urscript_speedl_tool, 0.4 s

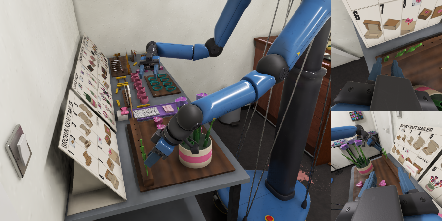R -108 407 1101, -8 29 -95, -100 0 8, 57. L -84 540 655, -58 80 17, 29 0 96, 28. Base. Camera 660, -3 48 88, 100 6 0

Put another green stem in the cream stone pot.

speedl(in_tool([0.000, 0.000, 0.000, 0.00, 0.00, 0.00]), a=5) # right
rq_move(101) # right
speedl(in_tool([0.001, -0.002, 0.065, 0.00, 0.00, 0.00]), a=5) # left
rq_move(179) # left
set_base([0.000, 0.000, 0.000])
